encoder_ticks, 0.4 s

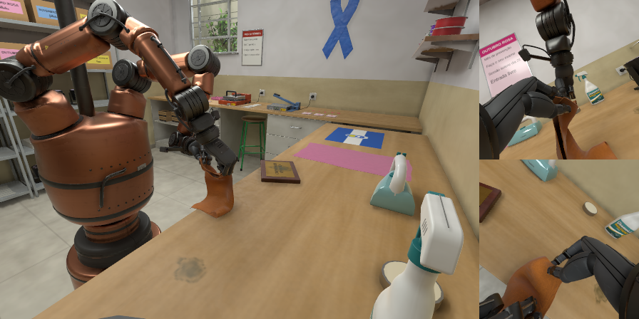R joints -41 72 -41 80 60 26 -20, 577 67 973, -24 27 -93, 97 3 -24, 0, tips 12 28 104, 15 39 104, 5 38 53, -8 36 47. L joints 12 69 0 124 -31 -99 -6, 503 66 990, 73 -46 -51, -60 -8 -79, 0, tips 13 -31 106, 21 -43 106, 7 -45 107, -8 -36 47. Torso joints 229. Camera 932 -417 1246, -50 79 -36, 84 54 2
1579,2864,1582,2959,2732,2342,1820,0,12,28,104,15,39,104,5,38,53,-8,36,47,2185,2829,2053,3461,1695,925,1977,0,13,-31,106,21,-43,106,7,-45,107,-8,-36,47,229

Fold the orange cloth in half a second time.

1513,2857,1492,2964,2705,2402,1883,0,15,50,95,19,18,93,5,38,52,-8,36,47,2238,2832,2114,3467,1654,867,2091,0,15,-56,96,17,-32,101,4,-31,100,-8,-36,47,229
